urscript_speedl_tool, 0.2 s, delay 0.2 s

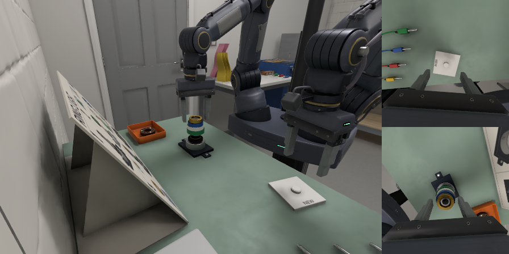R 14 228 588, 2 100 -1, -97 1 -23, 62. L 249 243 366, 0 100 0, -38 0 92, 75. Base. Camera 1223, 0 41 91, 100 0 0

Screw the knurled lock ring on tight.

speedl(in_tool([0.000, 0.000, 0.000, -0.01, -0.02, -1.16]), a=5) # right
rq_move(111) # right
speedl(in_tool([0.000, 0.000, 0.000, 0.00, 0.00, 0.00]), a=5) # left
rq_move(81) # left
set_base([0.000, 0.000, 0.00])
